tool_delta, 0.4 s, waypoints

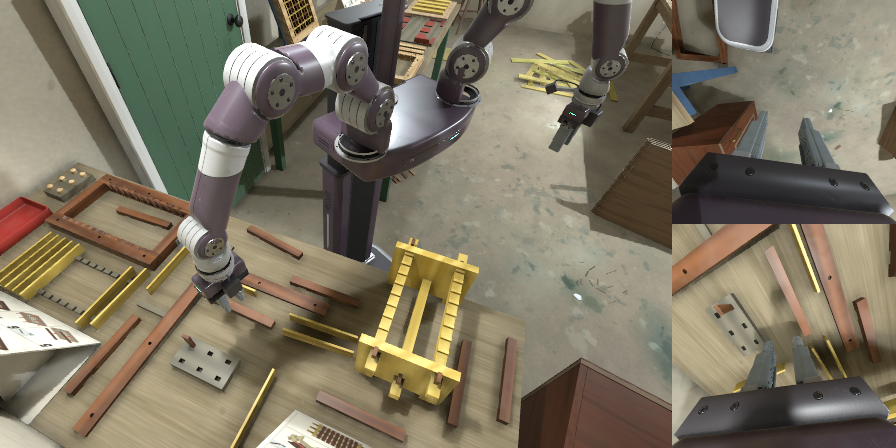R -218 688 380, 1 100 1, 65 -1 76, 26. L 642 570 817, 0 100 0, 77 0 64, 44. Base. Camera 845, 1 75 66, 100 -2 0

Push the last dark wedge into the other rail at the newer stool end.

R560388533505514465500 L500500500
